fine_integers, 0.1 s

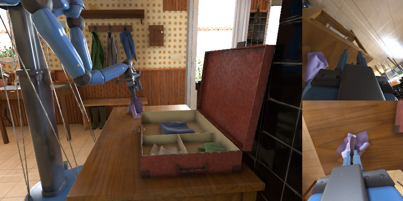R 446 128 124, 18 1 -98, 6 -100 0, 10. L 478 375 145, 36 1 -93, 80 51 32, 30. Base. Camera 505 -1019 388, 5 97 -24, 100 -6 -2
44621,12829,12417,-31227,-999,-2862,955,47780,37492,14488,13847,24425,2693,3020,0,0,0

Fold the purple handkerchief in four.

44007,12762,11787,-31235,-1012,-2889,570,47901,37584,14450,15631,23324,3066,2961,-1,-10,-2
